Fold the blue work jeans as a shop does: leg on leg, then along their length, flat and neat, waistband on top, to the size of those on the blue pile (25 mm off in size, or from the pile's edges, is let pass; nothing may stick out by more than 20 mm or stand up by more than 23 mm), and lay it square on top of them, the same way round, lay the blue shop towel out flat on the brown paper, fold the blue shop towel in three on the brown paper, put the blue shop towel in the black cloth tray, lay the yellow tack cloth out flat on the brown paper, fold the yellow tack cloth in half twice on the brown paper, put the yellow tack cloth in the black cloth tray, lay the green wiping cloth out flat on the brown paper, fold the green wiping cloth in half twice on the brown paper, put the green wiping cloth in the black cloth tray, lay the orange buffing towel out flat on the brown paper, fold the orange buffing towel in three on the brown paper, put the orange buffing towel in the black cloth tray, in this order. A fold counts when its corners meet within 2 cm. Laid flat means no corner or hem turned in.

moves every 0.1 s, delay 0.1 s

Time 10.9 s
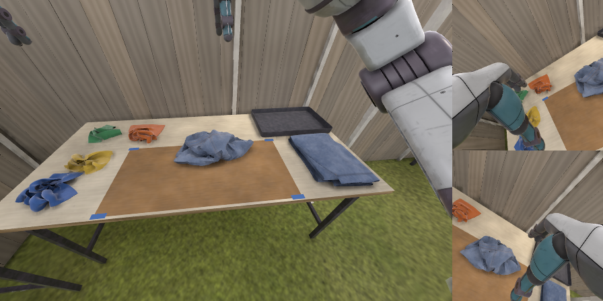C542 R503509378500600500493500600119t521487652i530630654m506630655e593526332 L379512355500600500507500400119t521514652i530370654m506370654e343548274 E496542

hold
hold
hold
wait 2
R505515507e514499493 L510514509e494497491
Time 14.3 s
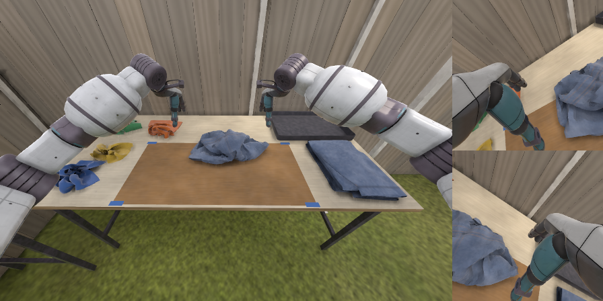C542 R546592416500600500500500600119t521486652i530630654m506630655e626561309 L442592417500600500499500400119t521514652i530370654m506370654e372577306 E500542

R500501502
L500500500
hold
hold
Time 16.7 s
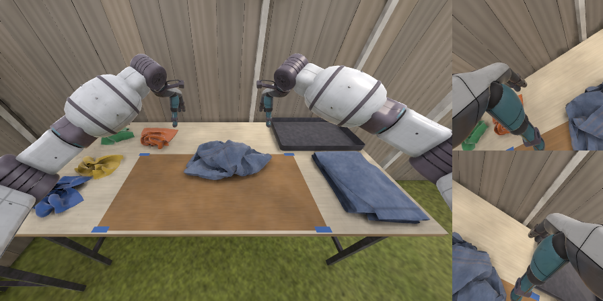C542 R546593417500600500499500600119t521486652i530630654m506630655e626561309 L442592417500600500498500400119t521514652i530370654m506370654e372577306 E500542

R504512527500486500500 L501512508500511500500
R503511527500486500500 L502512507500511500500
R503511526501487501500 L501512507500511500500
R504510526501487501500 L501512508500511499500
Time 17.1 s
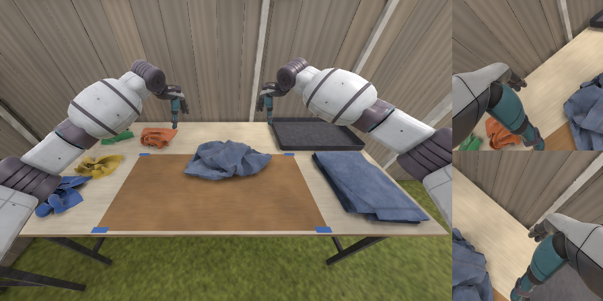C542 R548598428500600499479501598119t521486652i530630654m506630655e621562311 L442598420499600500481500402119t521514652i530370654m506370654e373578306 E500542

R504511526501486500500 L502512508500511499500
R503511527501486500500e482500512 L502512508500511500500
R503512527501486500500 L502511508501511500500
R503510524501488500500 L501510507501510499500
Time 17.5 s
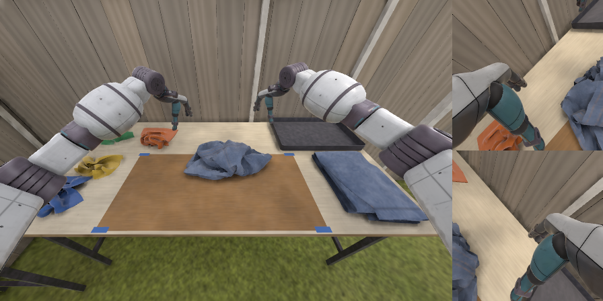C542 R549603440500600500458501591119t521486652i530630654m506630655e614564316 L443603424499600499465499406119t521514652i530370654m506370654e375580307 E500542

R502507514501493500500 L500507504500506499500
R501502505
hold
R500499499500500500500
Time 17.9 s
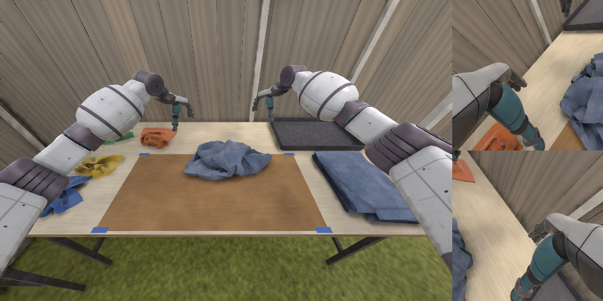C542 R550605445500600500450500587119t521486652i530630654m506630655e608564320 L443605425500600500458500409119t521514652i530370654m506370654e376581307 E500542

hold
hold
hold
hold
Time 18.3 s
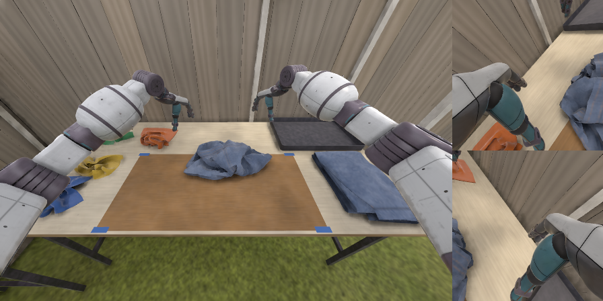C542 R550605445500600500450500587119t521486652i530630654m506630655e608564320 L443605425500600500458500409119t521514652i530370654m506370654e376581307 E500542

R500499499
R500498499 L500499499
hold
hold
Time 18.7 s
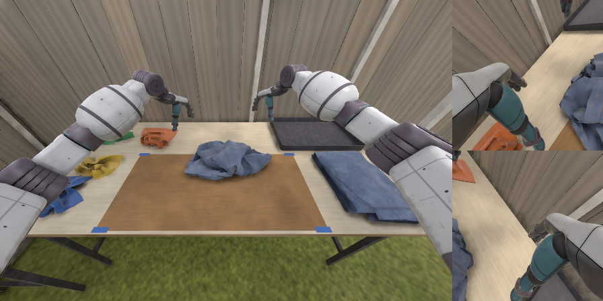C542 R550605445500600500450500587119t521486652i530630654m506630655e608564320 L443605425500600500458500409119t521514652i530370654m506370654e376581307 E500542

hold
R489510488500501500500t500503501i500497501m500497500 L510510491500494500500t500497501i500503501m500503500
R478519476500502500500t500506501i500493501m500493500 L519520481500488500500t500494501i500507501m500507500
R474523471500503500500t500510501i500490501m500490500 L524525475500487500500t500490501i500510501m500510500
R475520472500503501500t500511501i500490500m500489500e512510490 L523522476500487500500t500489501i500510500m500511500e500514493
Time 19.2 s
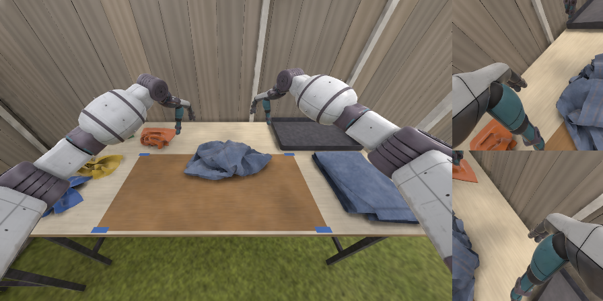C542 R545609440500600500451500587118t521489653i530626655m506627654e611567317 L447609421500600500466500406117t522511653i530374655m506373654e375584305 E500542

R474521472500503501500t500511500i500491500m500489500 L523524477500486501500t500489500i500509500m500511500
R475522473t500503500i500499500m500499500 L523525478500486501500t500498500i500501500m500501500
R474522473499502500500t500511501i500494501m500497500 L524526478499486500500t500490501i500506501m500503500
R476522474499503500500t499500500i500498500m500498500 L522525479499487500500t500499500i500502500m500502500
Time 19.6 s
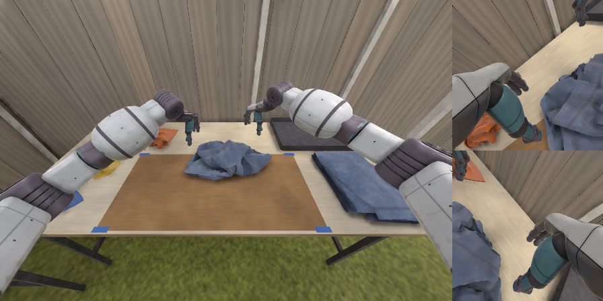C542 R534618428500600501455499589093t522502653i530615655m506615654e615572313 L457620411500600500487500401093t522498653i530385655m506385654e376591302 E500542

R483522482t500502500m500495500 L517524485500492500500t500497500m500505500
R491524491t500497499i500503499m500499500 L510524492500497501500t500500499i500501499m500504500e505510497
R494524497t500508500i500497500m500497500 L505524497t500497500i500501500m500502500
R496525499t500499500i500500499m500499500 L504525499t500487500i500508500m500505500
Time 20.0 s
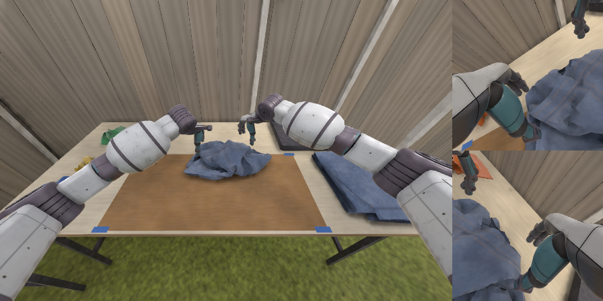C542 R526628420500600500458500591089t521504654i530613655m506613654e615578312 L464630404500600500500500400087t522496654i530388655m506388654e380598301 E500542

R496524498t500502500i500498500m500498500 L504524498t499500500i500501500m500501500
R497521498t500496500m500501500e498507499 L504521498
R498513498 L503513498
L501504500t500503500m500499500
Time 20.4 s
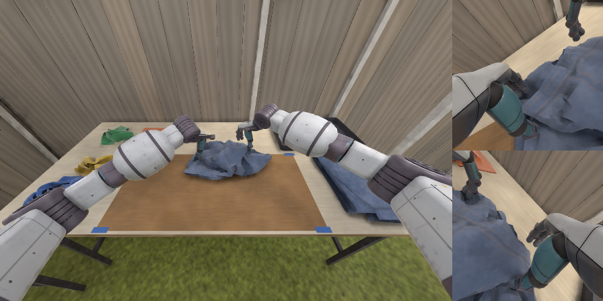C542 R524638419500600500458500591086t521506654i530612655m506612654e614582311 L466641403500600500500500400081t521492654i530391655m506390654e381602299 E500542

hold
hold
Ri500499500m500498500 Li500501500m500502500
Rt500502500i500495500m500495500 Lt500497500i500504500m500505500
hold
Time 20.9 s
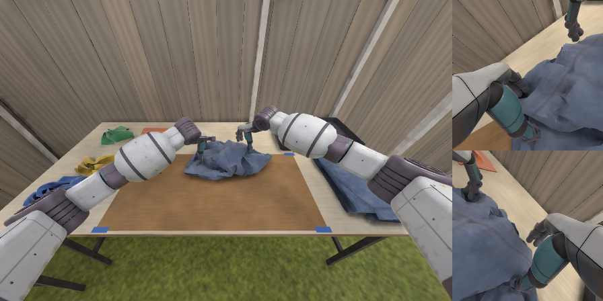C542 R524639419500600500458500591088t521504654i530612655m506612654e614583311 L466642403500600500500500400085t521495654i530390655m506390654e382603299 E500542

Ri500495500m500495500 Li500505500m500505500
Rt500503500i500495500m500495500 Lt500497500i500505500m500505500
Ri500495500m500495500 Li500505500m500505500
Ri500495500m500495500 Lt500497500i500505500m500505500
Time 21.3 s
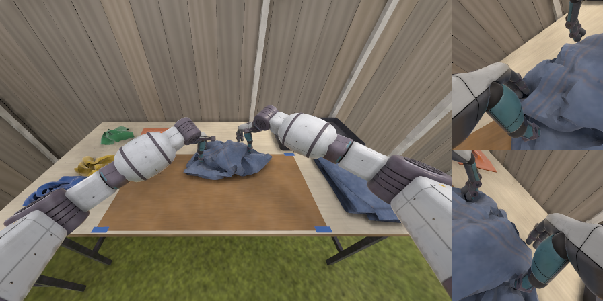C542 R524639419500600500458500591080t521506654i530606655m506606655e614583311 L466642403500600500500500400076t521492654i530395655m506396654e382603299 E500542

Rt500503500i500495500m500495500 Lt500497500i500505500m500505500
Ri500495500m500495500 Lt500497500i500505500m500505500
Rt500503500i500495500m500495500 Lt500497500i500505500m500505500
Rt500503500i500495500m500495500 Lt500496500i500505500m500505500
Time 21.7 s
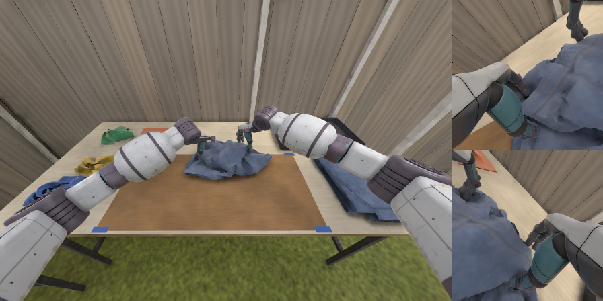C542 R524639419500600500458500591070t521509654i530599655m506600655e614582311 L466642403500600500500500400066t521488654i530401655m506402655e382603299 E500542

Rt500504500i500495500m500495500 Lt500496500i500505500m500505500
Ri500495500m500495500 Lt500496500i500505500m500505500
Rt500504500i500495500m500495500 Lt500495500i500505500m500505500
Rt500505500i500495500m500495500 Lt500495500i500505500m500505500
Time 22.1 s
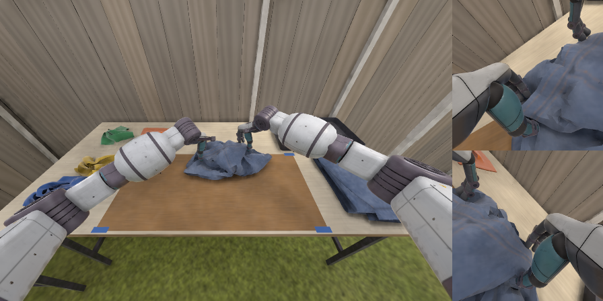C542 R524639419500600500458500591061t521513654i530593655m506594655e614582311 L466642403500600500500500400056t521484654i530407655m506408655e382603299 E500542

Ri500495500m500495500 Lt500495500i500505500m500505500
Rt500505500i500494500m500495500 Lt500495500i500505500m500505500
Rt500506500i500494500m500495500 Lt500494500i500506500m500505500
Rt500506500i500494500m500495500 Lt500494500i500506500m500505500
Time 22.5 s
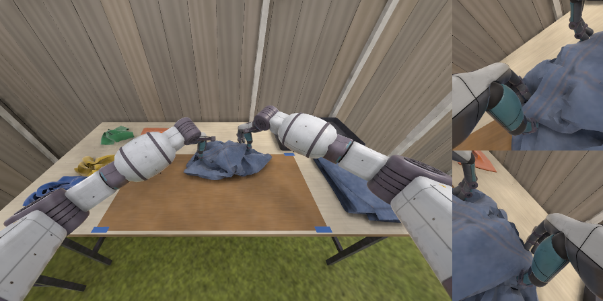C542 R524639419500600500458500591050t521517654i530587655m506588655e614582311 L466642403500600500500500400044t521479654i530414655m506414655e382603299 E500542

Rt500506500i500494500m500495500 Lt500494500i500506500m500505500
Rt500507500i500494500m500495500 Lt500494500i500506500m500505500
Rt500507500i500494500m500495500 Lt500494500i500506500m500505500
Rt500507500i500494500m500495500 Lt500494500i500506500m500505500
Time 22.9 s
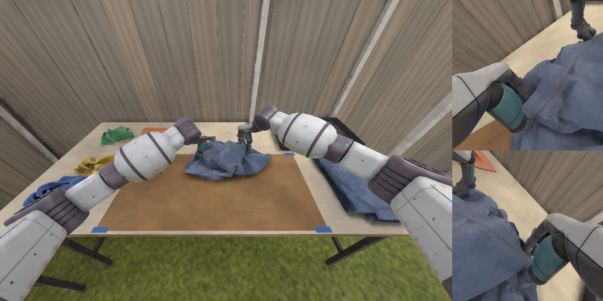C542 R524639419500600500458500591037t522524654i529580655m506581655e614583311 L466642403500600500500500400031t521472654i530421655m506420655e382603299 E500542

Rt500507500i500494500m500495500 Lt500494500i500506500m500505500
Rt500507500i500494500m500495500 Lt500494500i500506500m500505500
Rt500508500i500493500m500495500 Lt500493500i500506500m500505500
Rt500508500i500493500m500495500 Lt500493500i500506500m500505500
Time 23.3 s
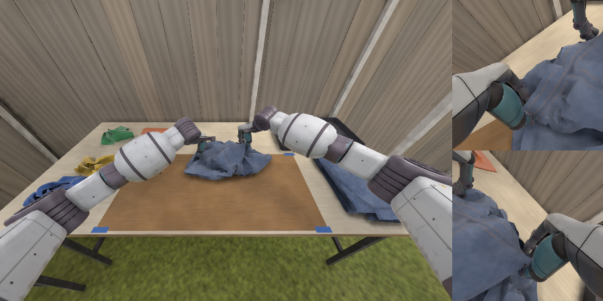C542 R524639419500600500458500591023t522532654i529573655m506575655e614583311 L466642403500600500500500400017t521465654i530428655m506426655e382603299 E500542

Rt500508499i500493499m500495500 Lt500493500i500507500m500505500
Rt500508499i500492499m500495500 Lt500493499i500507499m500506499
Rt500508499i500493499m500495500 Lt500493500i500507499m500506500
Rm500494500 Lt500493500m500505500
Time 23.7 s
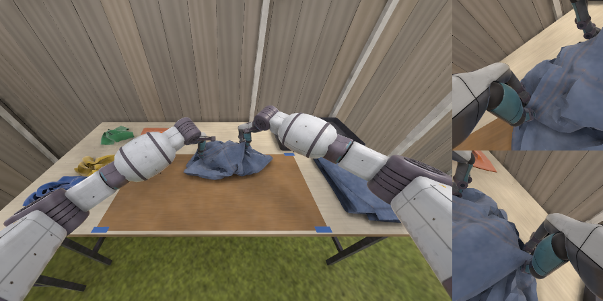C542 R524639419500600500458500591008t522539654i530566655m506569655e614583311 L466642403500600500500500400004t522458654i530435656m506432655e382603299 E500542

Rt500502500m500494500 Lt500498499m500505500
Rt500502499m500494499 Lt500489497i500508497m500503498
Rt500511497i500492497m500497498 Lt501479493i499515494m500507496
R500492499t501522494i499486495m500496497 L500490500t503469489i499520492m500509495
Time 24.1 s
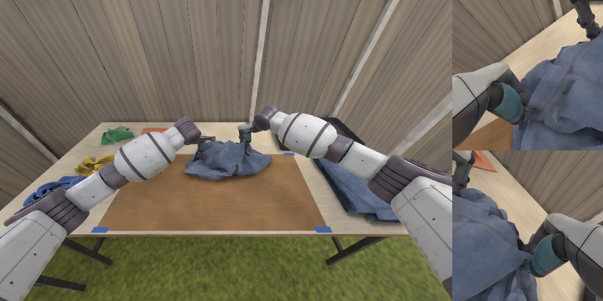C542 R524639419500600500458500591005t522539654i530564655m506564655e614583311 L466642403500600500500500400001t522458654i530436655m506437655e382603299 E500542

R500479497t503531490i499481492m500493496 L500477500t503469488i498521491e497489505
R500470496t503531489i499480491m500492495 L500468500
R500469496 L500468499t505469488
R501471496t504530489 L500469500
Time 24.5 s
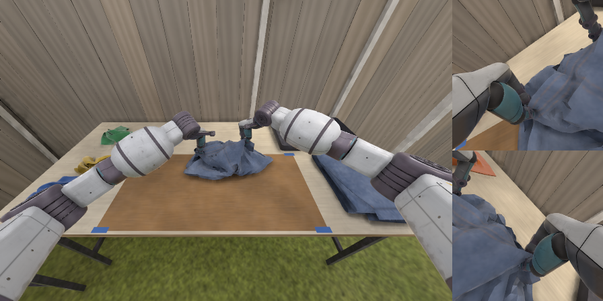C542 R524631418500600500458500591001t520542654i526564655m505563654e615580311 L466633403500600500500500400000t521456654i531437655m505438654e381599301 E500542

R500471496 L500468501
R500472496e505485502 L501468500e499485509
R500470496 L501467500
R500469495 L500468500
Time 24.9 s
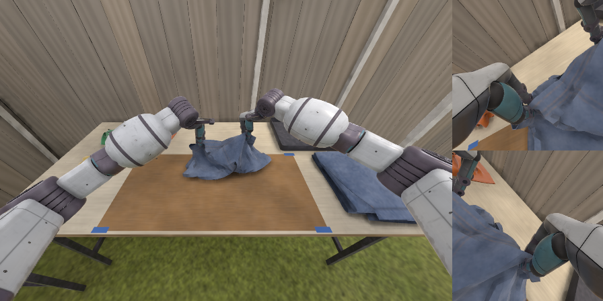C542 R524619416500600500458500591000t520542654i526564655m505562653e617574311 L466619403500600500500500400000t521455654i533438655m505438654e381594304 E500542

R499471495 L500469499
R500479497 L500478499
R500491499 L499490500
hold
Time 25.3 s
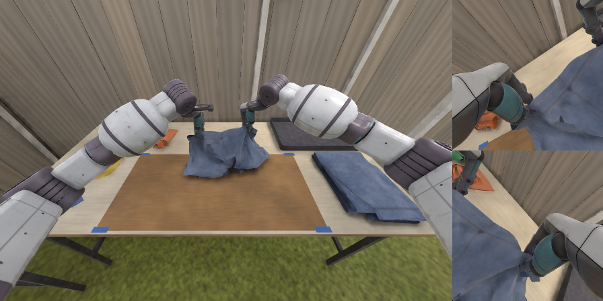C542 R524607414500600500458500591000t520543654i526564655m505562653e618569312 L466607403500600500500500400000t521455654i533438655m505439654e381589307 E500542

hold
hold
hold
hold
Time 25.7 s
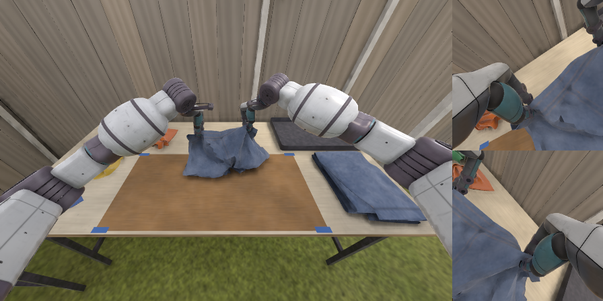C542 R524607414500600500458500591000t520543654i526564655m505562653e618569312 L466607403500600500500500400000t521455654i533438655m505439654e381589307 E500542

hold
hold
hold
hold
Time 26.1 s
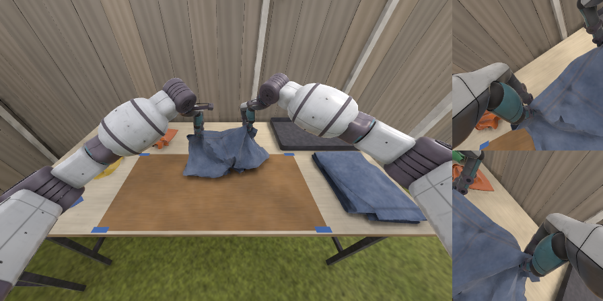C542 R524607414500600500458500591000t520543654i526564655m505562653e618569312 L466607403500600500500500400000t521455654i533438655m505439654e381589307 E500542

hold
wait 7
E500498
E500483
E500455
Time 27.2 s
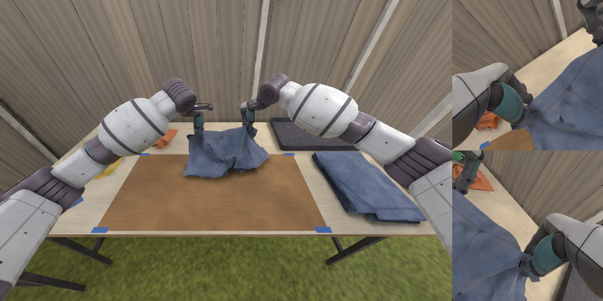C542 R524607414500600500458500591000t520543654i526564655m505562653e618569312 L466607403500600500500500400000t521455654i533438655m505439654e381589307 E500542

E500424
E500404
E500404
E500426
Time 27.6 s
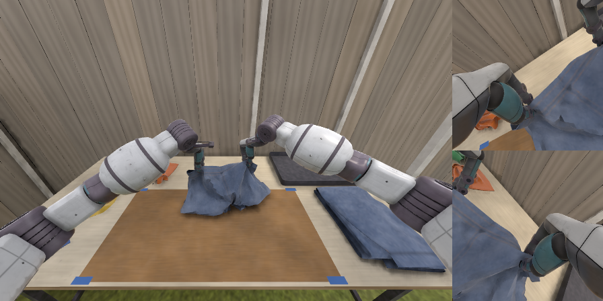C527 R524612412500600500458500591000t520543654i526564655m505562653e618574310 L466612401500600500500500400000t521455654i533438655m505439654e381594306 E500527

hold
hold
hold
hold
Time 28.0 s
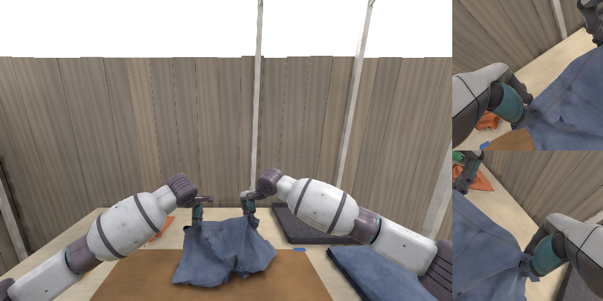C512 R524617412500600500458500591000t520543654i526564655m505562653e618579310 L466617401500600500500500400000t521455654i533438655m505439654e381599305 E500512

hold
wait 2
R501480493502502501500 L500481496502500500500
R502460486503504501500e512484495 L500461492504500500500e495484504
R503450482504505501500 L500451489504500500500
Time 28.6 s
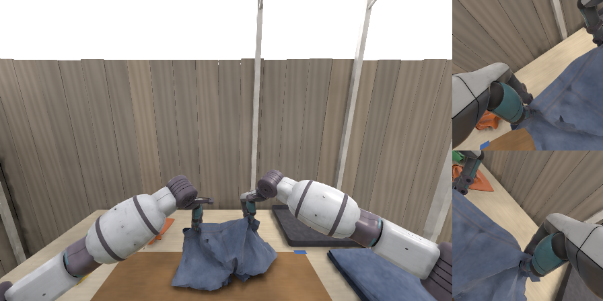C512 R525614411500600501459499591000t520543654i526564655m505562653e619579309 L466614400500600501500501400000t521455654i533438655m505439654e381598305 E500512

R502453481504505502500 L500453487504500500500
R502455484504504502500 L499454489504500500500
R502455486503504501500e508480498 L499454491504500500500e497480506
R502454486503505501500 L499454491504500500500
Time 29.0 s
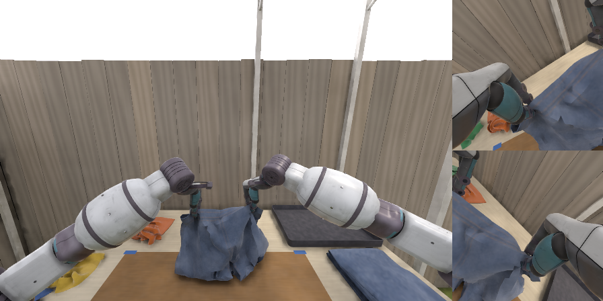C512 R525593404497600508466491593000t520543654i526565655m505562653e625572308 L466593396500600508500508400000t521455654i533438655m505439654e379591308 E500512

R502453485504505501500 L499454489504500500500
R502454484504504501500 L500454488503500500500
R502454484503504501500e504479499 L500453489503500500500e501476508
R501454485503505502500 L500453490504500500500
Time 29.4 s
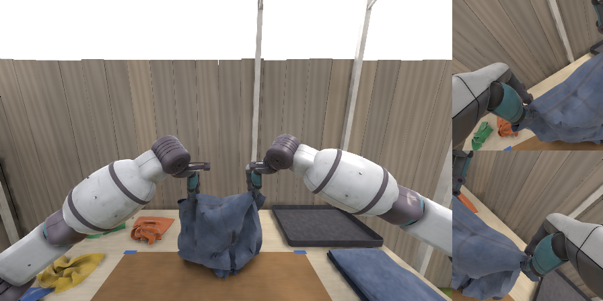C512 R526573398496599515472485595000t520543654i526565655m505562653e627564306 L466573392500599514500514401000t521455654i533438655m505438654e378582310 E500512

R500452486504505502500 L499454491504500500500
R500453486504504501500e499477502 L499454491504500500500
R501452488504504500500 L499452492505500500500e503474507
R502451489505504500500 L500452493506500500500
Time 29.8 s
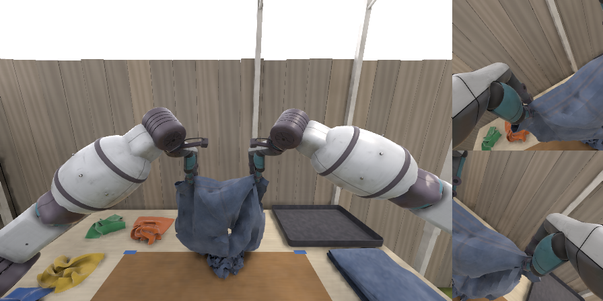C512 R527553392495598521480479596000t520543654i526565655m505562653e628554306 L465552388500598521500521402000t521455654i533438655m505438654e379572313 E500512

R502450490506504501500 L501452494506500500500
R502453491506504501500 L501454494506500500500
R501452491506504501500 L501452494506500500500e503470504
R501452491506504500500 L500452493506500500500e494459498
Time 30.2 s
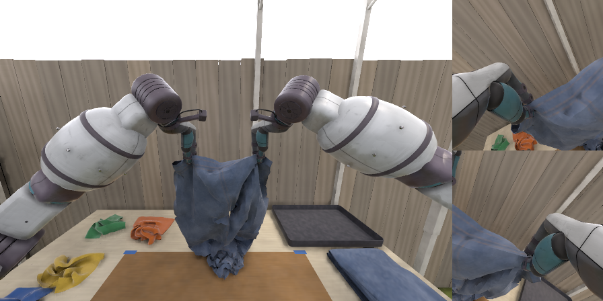C512 R527532388496595530486470594000t520543654i526565655m505562653e626545307 L466532386500596530500530404000t521454654i533438655m505438654e381561316 E500512

R502452490506504500500e494474501 L499452492507500500500
R501452490506504500500 L498452492507500500500e502469500
R501451491507504501500 L500451493506500500500
R502453492507504501500 L501452494506500500500
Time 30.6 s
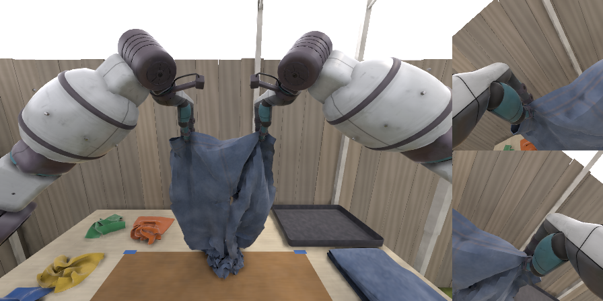C512 R528510384497592538492462592000t520543653i526565655m505562653e624533308 L465510383500592538500538408000t521454654i533438655m505438654e381545316 E500512

R503453492506504501500e492474499 L501454495507500500500
R501452491506505500500 L500453494507500500500
R500455491506504500500 L499455492506500500500e506474499
R499472493504502500500 L499472494504500500500
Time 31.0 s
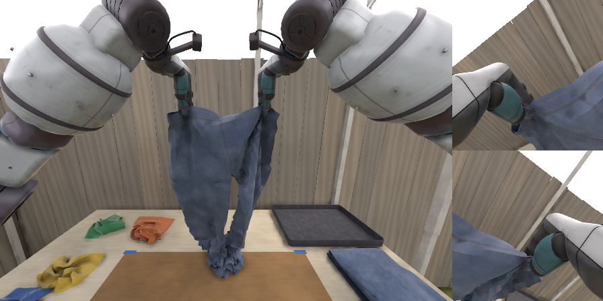C512 R529490381499588547498453588000t519543653i526565655m505562653e620522308 L466490381500588547500547412000t521454654i533438655m505438654e384534317 E500512

hold
hold
hold
hold
